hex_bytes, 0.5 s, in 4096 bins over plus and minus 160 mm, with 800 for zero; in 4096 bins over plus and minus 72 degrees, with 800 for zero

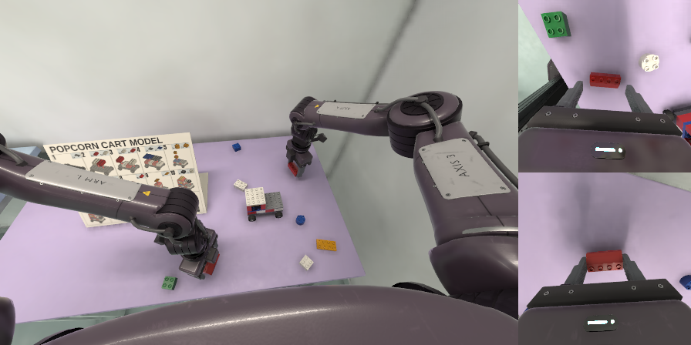R 150 621 491, 0 100 1, 41 1 -91, 63. L -153 610 132, 0 100 0, 28 0 96, 80. Base. Camera 660, 0 80 60, 100 0 0

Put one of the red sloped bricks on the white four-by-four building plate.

37AA144598028048CC8BD7FF7FD7FF800800800461800800800
